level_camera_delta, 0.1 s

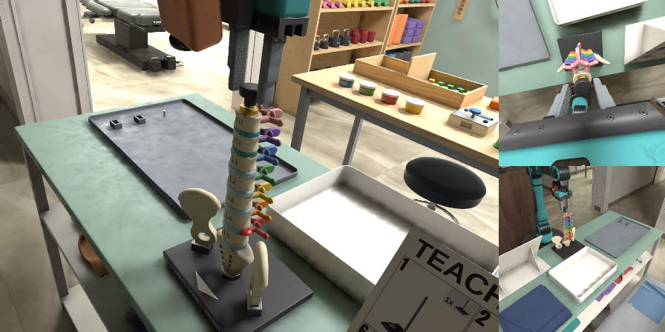R 17 154 450, 0 100 -1, 67 0 -74, 43. Camera 1268, 5 52 85, 99 -10 0

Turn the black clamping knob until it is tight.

R500500500501487500500
